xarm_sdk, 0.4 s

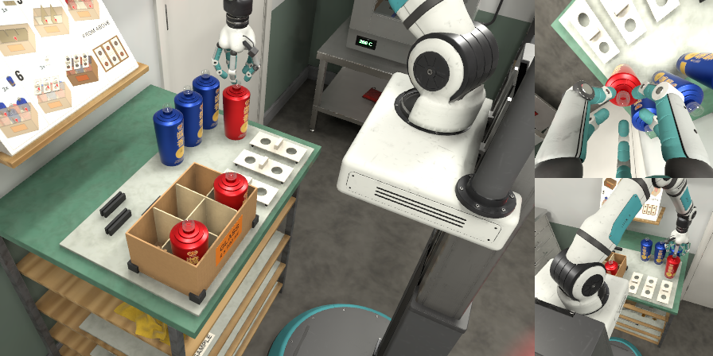R 609 -239 232, -1 0 -100, 100 0 -1, 50, tips 0 -33 147, 31 -10 146, 20 27 146, -20 27 146, -31 -10 147. Base. Camera 42 810 967, 28 -67 -69, -89 -44 6
arm.set_servo_cartesian([609.1, -239.3, 231.7, -179.7, 0.1, 89.8])
arm.set_gripper_position(268)
arm.move_thumb(0.0, -32.6, 146.7)
arm.move_index(31.0, -9.9, 146.3)
arm.move_middle(19.6, 26.7, 146.5)
arm.move_ring(-19.6, 26.6, 146.4)
arm.move_little(-31.2, -10.0, 146.7)
base.move(0.0, 0.0, 0.0)

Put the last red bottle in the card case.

arm.set_servo_cartesian([610.2, -240.6, 200.4, -179.7, 0.1, 89.8])
arm.set_gripper_position(183)
arm.move_thumb(0.0, -23.9, 146.7)
arm.move_index(24.3, -8.1, 146.3)
arm.move_middle(14.6, 20.1, 146.5)
arm.move_ring(-14.6, 20.0, 146.5)
arm.move_little(-22.7, -7.2, 146.7)
